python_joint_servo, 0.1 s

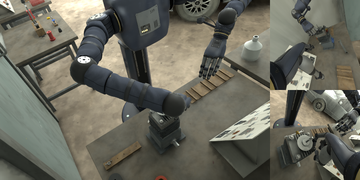R joints 99 35 -111 75 139 -81 -100, 522 -164 205, 0 0 -100, -64 77 0, 0, tips 8 35 106, 27 56 108, 7 44 70, -10 42 63, -22 41 56. L joints 85 57 -87 126 84 -44 9, 440 75 248, 3 -19 -98, -47 87 -18, 96, tips 15 14 122, 21 -109 123, 4 -109 124, -13 -109 121, -28 -107 100. Torso joints 689. Base. Camera 896 -456 894, -63 25 -74, 52 84 -16
right.servo_j([1.731, 0.619, -1.938, 1.314, 2.424, -1.419, -1.749])
right.gripper.move(0.000)
right.move_thumb(0.008, 0.035, 0.106)
right.move_index(0.027, 0.056, 0.108)
right.move_middle(0.007, 0.044, 0.070)
right.move_ring(-0.010, 0.042, 0.063)
right.move_little(-0.022, 0.041, 0.056)
left.servo_j([1.489, 0.993, -1.510, 2.194, 1.466, -0.763, 0.164])
left.gripper.move(0.096)
left.move_thumb(0.015, 0.014, 0.122)
left.move_index(0.021, -0.109, 0.123)
left.move_middle(0.004, -0.109, 0.124)
left.move_ring(-0.013, -0.109, 0.121)
left.move_little(-0.028, -0.107, 0.100)
torso.move(0.689)
base.move(0.000, 0.000, 0.000)

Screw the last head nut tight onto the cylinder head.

right.servo_j([1.730, 0.617, -1.938, 1.311, 2.425, -1.420, -1.750])
right.move_thumb(0.016, 0.046, 0.102)
right.move_index(0.020, 0.045, 0.103)
right.move_ring(-0.010, 0.042, 0.062)
right.move_little(-0.021, 0.041, 0.056)
left.servo_j([1.488, 0.993, -1.510, 2.192, 1.467, -0.763, 0.161])
left.move_thumb(0.015, 0.015, 0.122)
left.move_index(0.021, -0.108, 0.123)
left.move_ring(-0.013, -0.110, 0.121)
left.move_little(-0.028, -0.107, 0.099)
